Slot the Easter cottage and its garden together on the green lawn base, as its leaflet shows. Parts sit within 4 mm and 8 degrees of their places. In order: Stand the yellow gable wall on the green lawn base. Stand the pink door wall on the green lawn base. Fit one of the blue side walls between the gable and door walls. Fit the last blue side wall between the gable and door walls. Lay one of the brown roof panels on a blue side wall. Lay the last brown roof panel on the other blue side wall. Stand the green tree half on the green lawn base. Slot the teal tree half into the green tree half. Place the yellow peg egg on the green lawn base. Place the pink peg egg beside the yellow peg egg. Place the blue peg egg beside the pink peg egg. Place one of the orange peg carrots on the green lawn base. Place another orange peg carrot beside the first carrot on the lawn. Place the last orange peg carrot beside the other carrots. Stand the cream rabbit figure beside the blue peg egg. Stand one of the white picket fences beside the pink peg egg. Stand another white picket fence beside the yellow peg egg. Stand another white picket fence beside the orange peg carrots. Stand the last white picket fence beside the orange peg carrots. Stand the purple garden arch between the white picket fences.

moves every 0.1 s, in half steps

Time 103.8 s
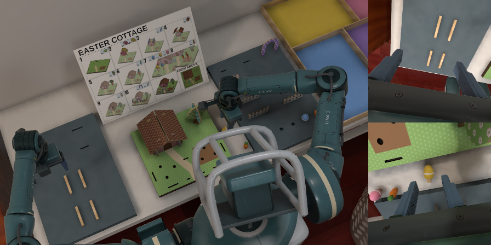C562 R519891455500600500457500590041e591816445 L384854394499600501591501542090e393800319

hold
hold
R500514498500504500500
R503526497500508498500
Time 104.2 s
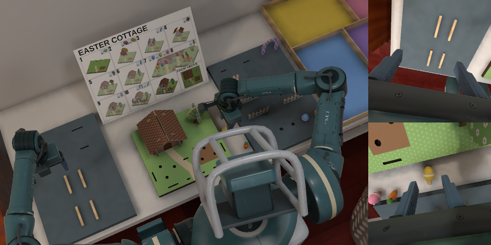C562 R519894455500600500459500591041e591817445 L384854394499600501591501542090e393800320

R503528497500508498500
R500524498
R500524498500502500500
R502524500
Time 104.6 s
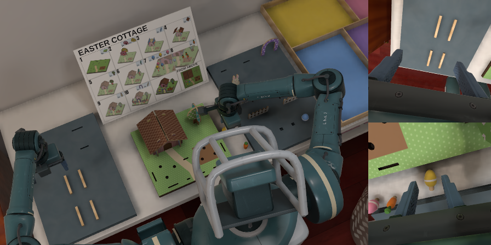C562 R519900455501600500462500593041e590819445 L384854394499600501591501542090e393800320

R502520500
R500518500
R500518500
R500518500
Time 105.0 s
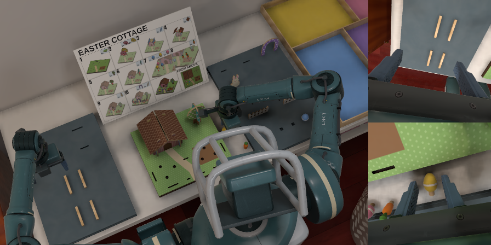C562 R519904455501600500462500593041e589822445 L384854394499600501591501542090e393800320

R500510500
hold
hold
R500500500500500500460
hold
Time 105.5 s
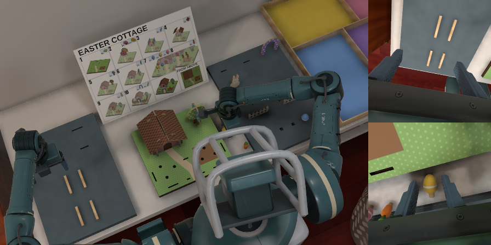C562 R519905455501600500462500593036e589822445 L384854394499600501591501542090e393800320

hold
hold
hold
hold
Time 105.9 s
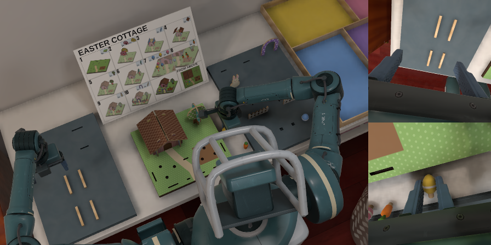C562 R519905455501600500462500593022e589822445 L384854394499600501591501542090e393800320

R498490500
R498474500
R497458497e504474501 Le500500502
R496448491500498500500
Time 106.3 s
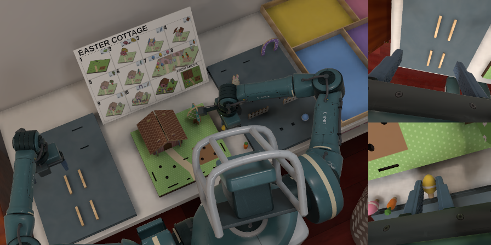C562 R519898454500600500462500593022e590819445 L384854394499600501591501542090e393800320

R491448471500490500500
R479450443500480500500
R470462422500472500500
R463480408498468500500
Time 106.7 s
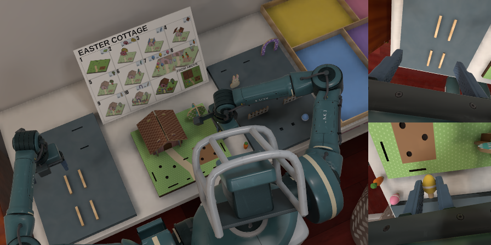C562 R514889441500600501447500585022e588814446 L384854394499600501591501542090e393800320

R465504409498470500500
R469526418500474500500
R478538439500482500500
R486542466498490500500e467516502
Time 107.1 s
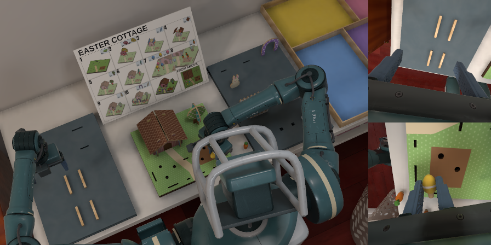C562 R508893426501600501434500575022e577817447 L384854394499600501591501542090e393800320

R493538488
R496528499
R500518502
R500508500
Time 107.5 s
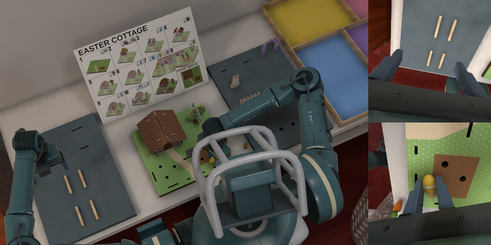C562 R507900424501600500433501574022e575820447 L384854394499600501591501542090e393800320

hold
hold
R500502500
R500504500500500500518
R500504500
